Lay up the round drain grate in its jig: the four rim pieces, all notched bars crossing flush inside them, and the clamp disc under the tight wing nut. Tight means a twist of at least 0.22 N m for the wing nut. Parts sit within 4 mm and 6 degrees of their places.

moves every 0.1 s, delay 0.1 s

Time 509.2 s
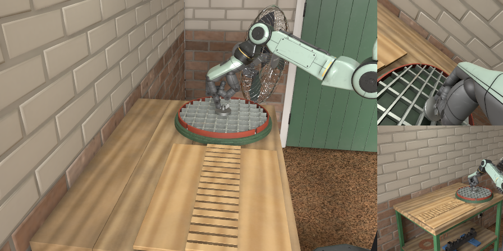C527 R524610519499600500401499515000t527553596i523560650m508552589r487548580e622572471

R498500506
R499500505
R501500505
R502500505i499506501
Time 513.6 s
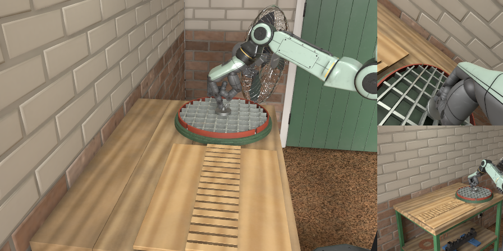C527 R525610517499600500401499516000t527552597i523556648m508552589r487548580e624572470

R497500505i498507502
R497500505i498508502
R498500505
R499500506
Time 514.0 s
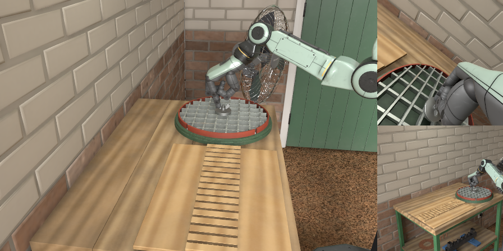C527 R523610519499600500401499515000t527553597i523559649m508552589r487548580e622572471

R500500506i499507501
R500500506
R501500506
R502500506i498507501
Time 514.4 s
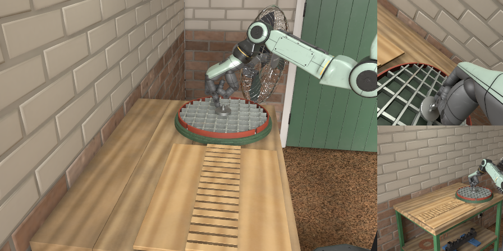C527 R523610522499600500401499516000t527553596i523560650m508552589r487548580e621572472

R502500505
R503501505
R503501506i499505501
R504500505
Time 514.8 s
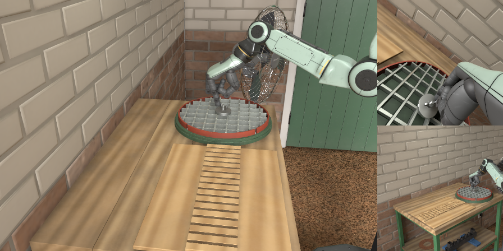C527 R524610524499600500401499516000t528553596i522561650m508552589r487548580e621571473

R505500504
R505500504
R505500503
R506500502i499503500
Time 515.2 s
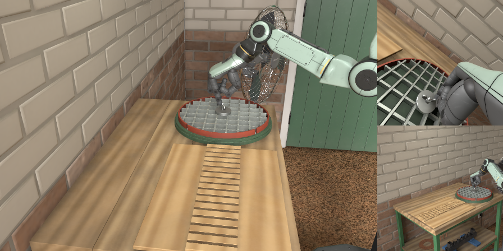C527 R526610525499600500401499516000t528553596i522562650m508552589r487548580e622571473

R506500500
R506500499
R506500499
R506501498i499502500
